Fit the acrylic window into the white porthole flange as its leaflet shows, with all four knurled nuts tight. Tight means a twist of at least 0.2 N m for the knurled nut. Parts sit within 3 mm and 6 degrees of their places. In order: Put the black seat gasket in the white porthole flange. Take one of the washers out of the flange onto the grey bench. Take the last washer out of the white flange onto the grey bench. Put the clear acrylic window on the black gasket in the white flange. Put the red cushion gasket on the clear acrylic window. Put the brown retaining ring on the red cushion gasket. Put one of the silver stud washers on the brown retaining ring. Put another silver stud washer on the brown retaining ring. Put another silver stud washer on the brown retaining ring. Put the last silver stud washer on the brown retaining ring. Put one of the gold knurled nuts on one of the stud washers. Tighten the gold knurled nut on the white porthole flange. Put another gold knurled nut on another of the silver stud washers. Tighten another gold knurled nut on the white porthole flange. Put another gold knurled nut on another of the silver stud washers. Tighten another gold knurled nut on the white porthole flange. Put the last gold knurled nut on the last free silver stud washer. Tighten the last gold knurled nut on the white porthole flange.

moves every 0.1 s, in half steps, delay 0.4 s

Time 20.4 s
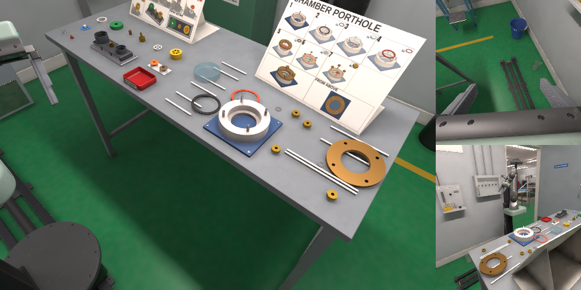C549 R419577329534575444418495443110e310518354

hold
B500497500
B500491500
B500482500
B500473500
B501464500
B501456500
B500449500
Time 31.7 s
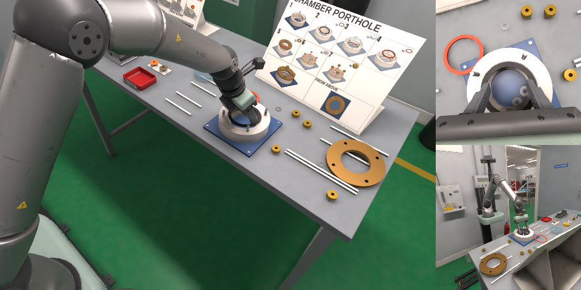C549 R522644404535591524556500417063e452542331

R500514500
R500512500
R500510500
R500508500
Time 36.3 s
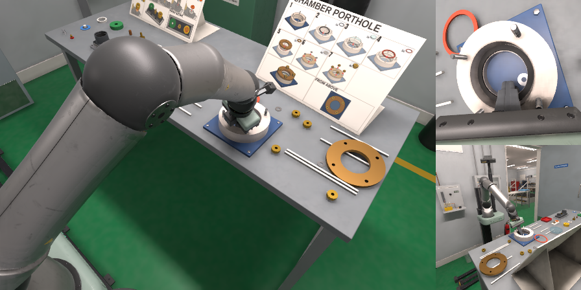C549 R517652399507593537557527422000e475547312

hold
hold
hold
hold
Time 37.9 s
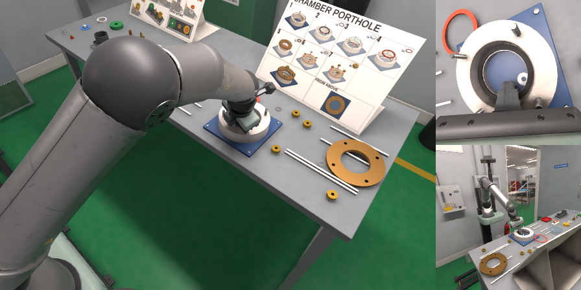C549 R517652398507593537557527422000e475547312

hold
hold
hold
hold
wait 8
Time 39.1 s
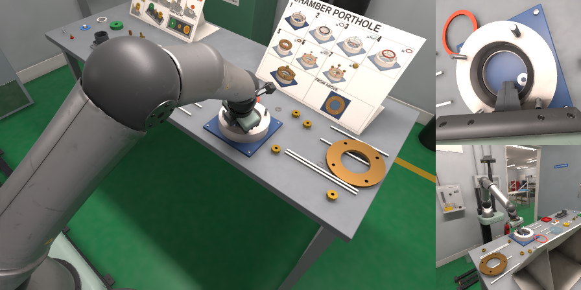C549 R517652398507593537557527422000e475547312

hold
hold
hold
hold
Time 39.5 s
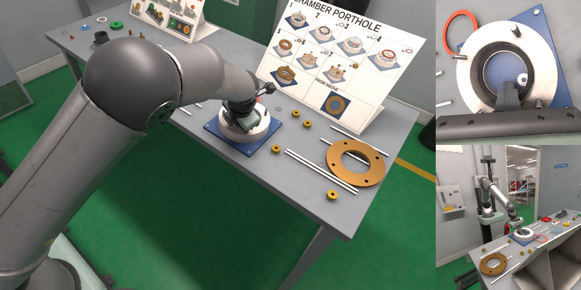C549 R517652398506593537557527422000e475547312

hold
hold
hold
hold
hold
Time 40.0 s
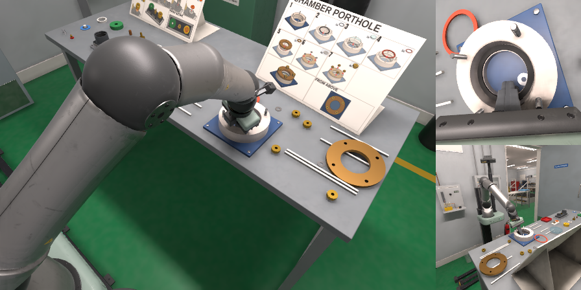C549 R517652398507593537557527422000e475547312

hold
hold
hold
hold
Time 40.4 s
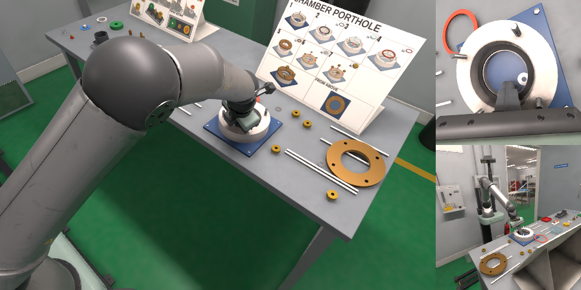C549 R516652398507593537557527422000e475547312

hold
hold
hold
hold
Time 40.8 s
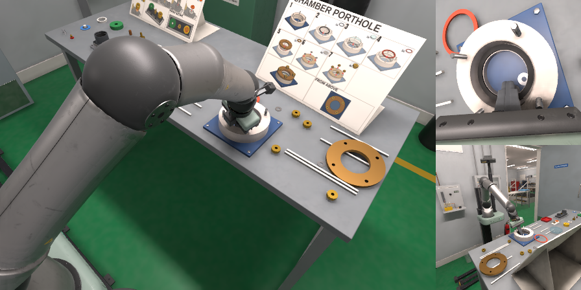C549 R516652399507593537557527422000e475547312

hold
hold
hold
hold
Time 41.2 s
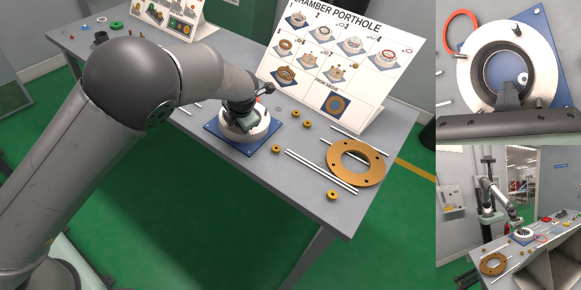C549 R516652399506593537557527422000e475547312

hold
R501508504
R501510508e511510502
R502512510e514512500
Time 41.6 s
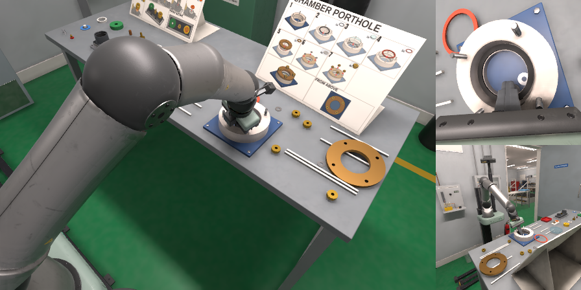C549 R516652398506593537557527422000e475547312

Re512512500
R503512508
hold
R503514506500500500500
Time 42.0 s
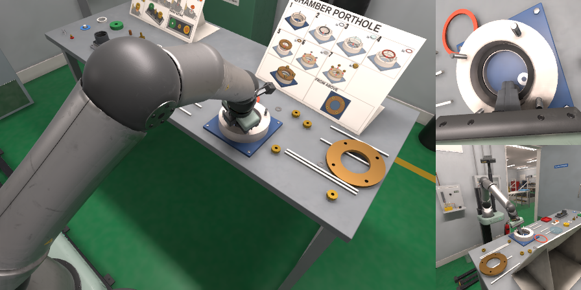C549 R516652399507593537557527422000e476548311

R505514505
hold
hold
hold
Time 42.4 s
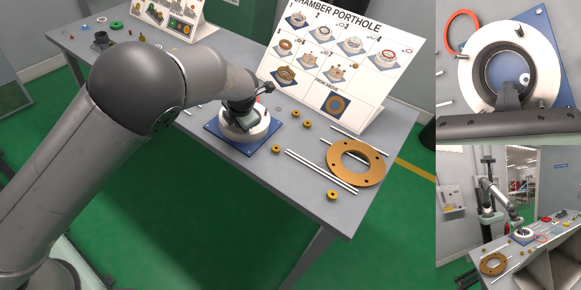C549 R516652399506593537557527423000e476548311

hold
hold
hold
hold
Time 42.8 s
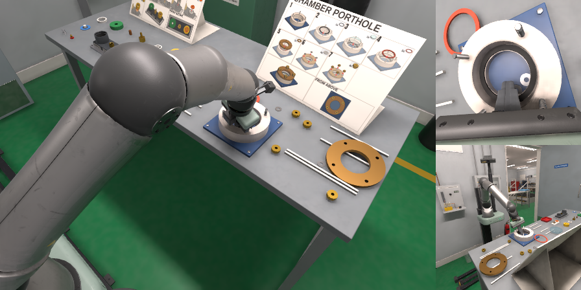C549 R516652399506593537557527423000e476548311

R503514506
R503516508
R504516510
hold
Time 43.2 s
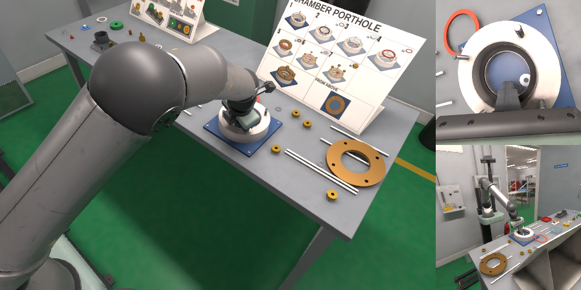C549 R516652399506593537557527423000e476548311

hold
hold
hold
hold
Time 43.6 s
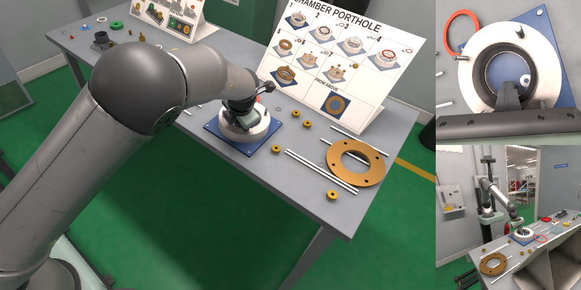C549 R517652400506593537557527422000e476549312

hold
hold
hold
hold
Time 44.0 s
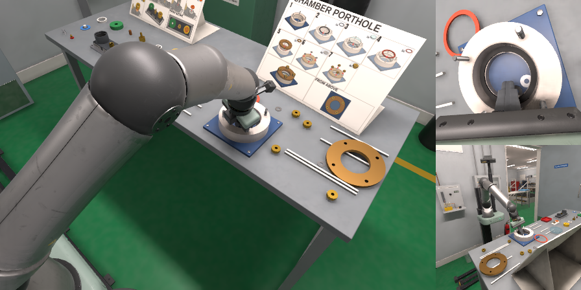C549 R517652400506593537557527422000e476549312

hold
hold
hold
hold
hold
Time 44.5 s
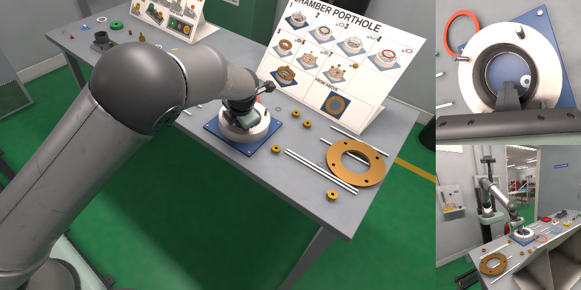C549 R517652400506593537557527422000e476549312

hold
hold
R503516506
R503518506
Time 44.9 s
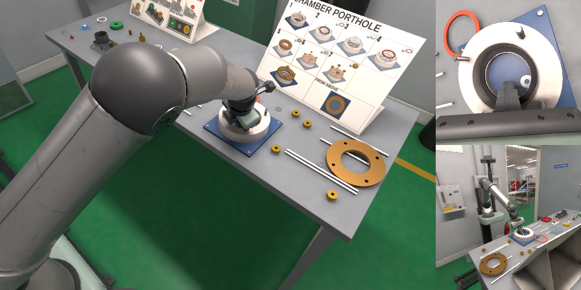C549 R517652400506593537557527422000e476549312

R503518508
R506518509
R506518513
R506518511
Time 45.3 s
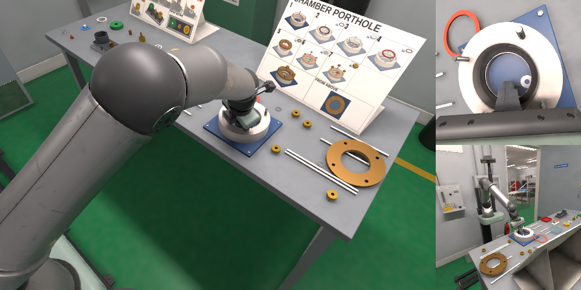C549 R517652400506593537557527422000e477549312

R506518513
R509518515
R506520511
R506518511
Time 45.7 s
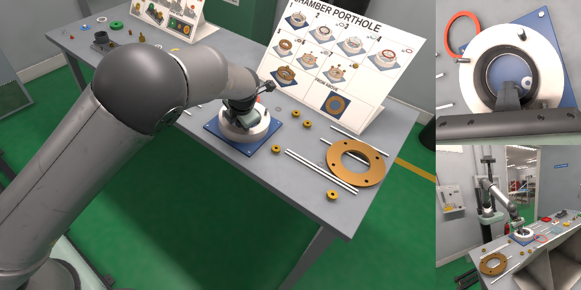C549 R517652401506593536557527422000e477550313

hold
hold
hold
R504520512496502501500
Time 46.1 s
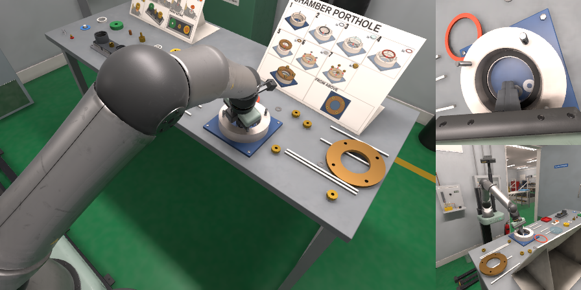C549 R518652402506593536557527422000e477550313

R505520519492506501500
R504520526490506502500
R504520522490506502500
R502520522490506502500
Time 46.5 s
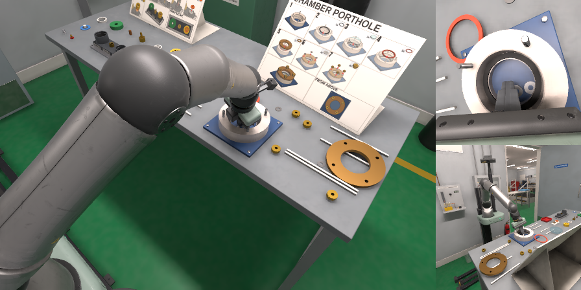C549 R518652403506593536557527422000e477551315

R501518520492506501500
R504506512496506501500
R508496497500504500500
R516494477506506501500
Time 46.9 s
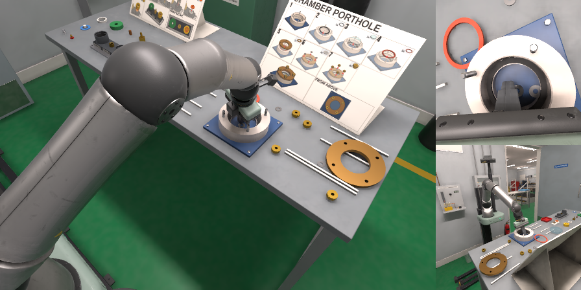C549 R519652406507596528553521418000e476554322

R524496460509510503500
R524500461507508503500
R517504471505506503500
R509504482
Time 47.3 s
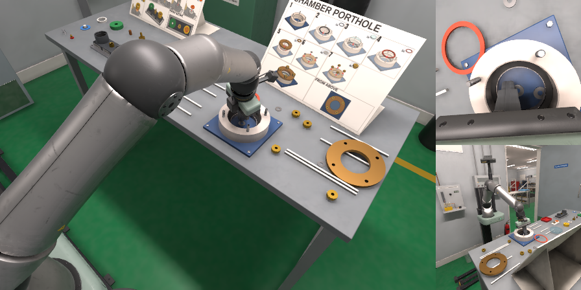C549 R520652407507596526550519415000e475554321

hold
hold
hold
hold
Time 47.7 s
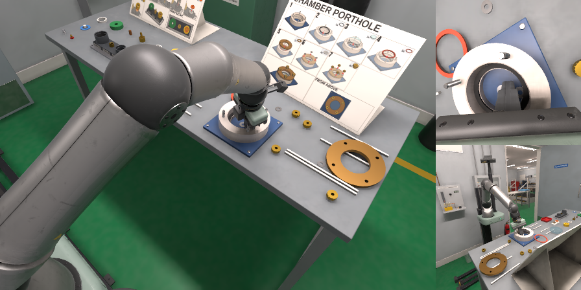C549 R524652400506595530544525414000e477552315

hold
R505504491
hold
hold
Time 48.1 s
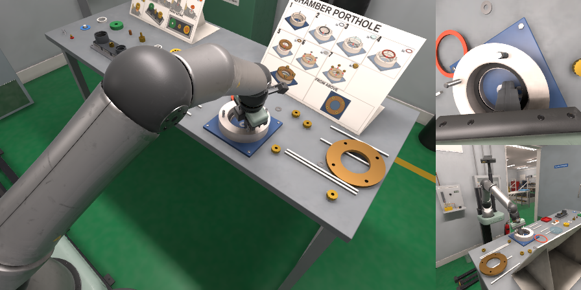C549 R524652400506595531544525414000e478552315

hold
hold
hold
hold
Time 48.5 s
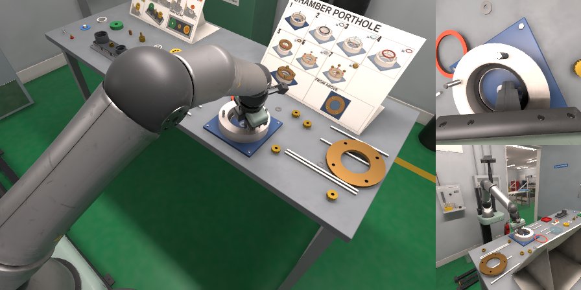C549 R524652400506595531544525414000e478552315

hold
hold
hold
hold
